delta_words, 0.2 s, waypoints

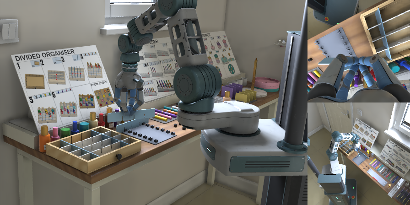R -74 477 1471, 0 100 0, -95 0 30, 5, tips 0 -12 157, 12 0 157, 0 12 157, -12 0 157. Base. Camera 589, 1 29 96, 100 -5 0

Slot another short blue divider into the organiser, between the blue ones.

R left 36 near 44 cw 18 close 5t500508496i487500493m500488493r511500495 B500500500
